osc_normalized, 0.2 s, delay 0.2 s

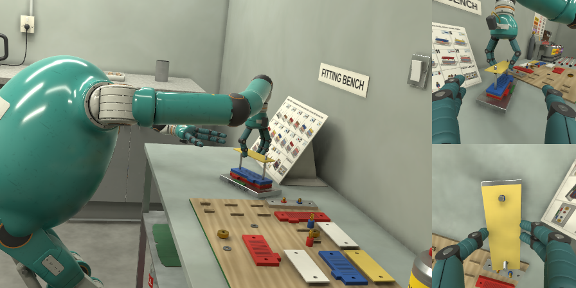R 636 -129 126, 0 1 -100, 100 8 1, 51, tips 0 -34 145, 12 34 147, -12 34 147. L 559 20 129, 42 -90 -8, -91 -42 0, 126, tips 0 75 145, 12 -74 147, -12 -74 147. Base. Camera -479 -1547 583, 54 80 -24, 84 -53 11

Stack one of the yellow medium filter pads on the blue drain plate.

[0.000, -0.002, -0.027, 0.000, 0.000, 0.000, 0.42, 0.000, 0.000, 0.000, 0.000, 0.000, 0.000, 0.000, 0.000, 0.000, 0.000, 0.000, 0.000, 0.000, 0.000, 0.000, -1.00, 0.000, 0.000, 0.000, 0.000, 0.000, 0.000, 0.000, 0.000, 0.000, 0.000, 0.000, 0.000]
